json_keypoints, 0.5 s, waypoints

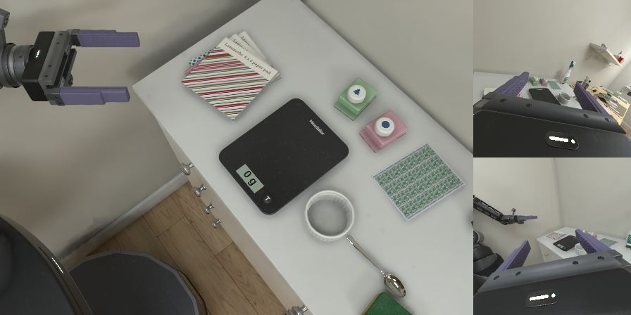R 332 -339 269, 55 84 -7, 84 -54 5, 110. L 485 170 255, 79 -61 -7, -59 -78 20, 110. Camera 420 -261 795, 18 34 -92, 79 -61 -7
{"right": {"points": [266.5, -439.2, 277.7, 277.4, -303.7, 266.0, 386.4, -374.2, 272.8]}, "left": {"points": [390.5, 243.4, 263.2, 447.2, 119.3, 267.7, 523.5, 221.3, 241.8]}}

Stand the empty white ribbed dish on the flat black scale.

{"right": {"points": [266.7, -439.8, 277.2, 277.6, -304.2, 265.5, 386.6, -374.8, 272.4]}, "left": {"points": [404.2, 204.4, 255.7, 460.8, 80.3, 251.3, 536.1, 183.6, 227.6]}}
